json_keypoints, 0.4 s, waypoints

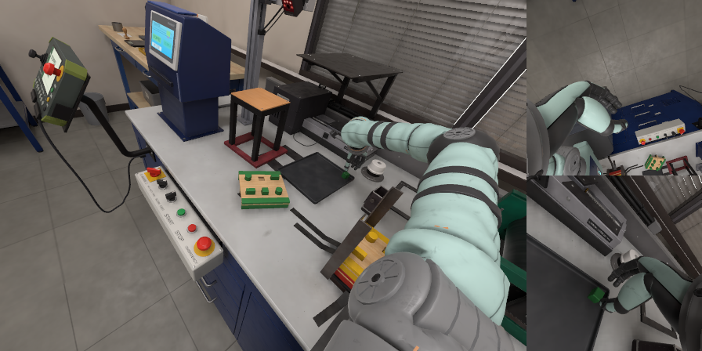R 347 -774 57, 0 1 -100, -24 -97 -1, 32, tips 12 17 104, 20 62 105, 5 61 105. L 400 479 421, 43 -81 -41, 20 -36 91, 21, tips 13 -23 104, 21 -56 105, 6 -56 105. Base. Head -43 32. Camera 170 -63 498, 49 -58 -65, -67 -73 15
{"right": {"points": [347.1, -774.8, 176.6, 353.3, -748.9, 56.8, 340.8, -799.1, 56.5], "thumb": [12.0, 17.2, 104.1], "index": [20.2, 61.8, 105.4], "middle": [4.9, 61.4, 104.8]}, "left": {"points": [348.9, 576.0, 469.4, 404.0, 471.7, 439.2, 396.0, 486.2, 401.9], "thumb": [12.6, -22.7, 104.2], "index": [20.5, -56.0, 105.0], "middle": [5.9, -56.0, 105.3]}, "base": [0.0, 0.0, 0.000], "head": [-0.756, 0.560]}

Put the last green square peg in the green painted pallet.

{"right": {"points": [346.6, -774.3, 164.7, 353.3, -749.3, 44.7, 340.6, -799.2, 44.7], "thumb": [12.6, 18.6, 104.1], "index": [20.2, 60.3, 105.4], "middle": [4.9, 61.0, 104.7]}, "left": {"points": [348.6, 576.5, 469.2, 403.6, 472.4, 438.6, 395.8, 486.5, 402.4], "thumb": [12.7, -23.1, 104.3], "middle": [5.9, -55.9, 105.2]}, "base": [0.0, -0.1, 0.000], "head": [-0.754, 0.560]}
